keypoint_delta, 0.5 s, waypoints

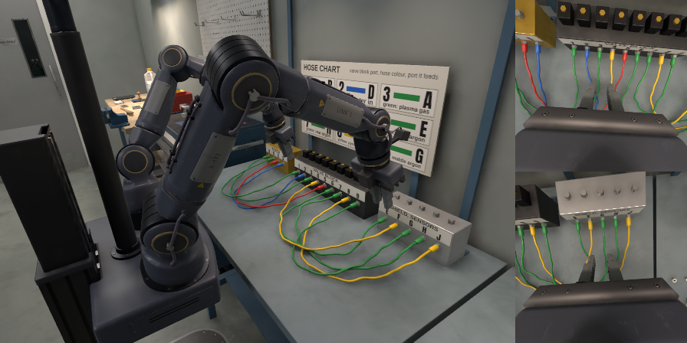R 280 393 658, 29 94 17, 49 0 -87, 22. L 81 395 1018, 30 94 17, 50 0 -87, 22. Base. Camera 575, -3 41 91, 100 7 0

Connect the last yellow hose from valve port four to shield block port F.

done
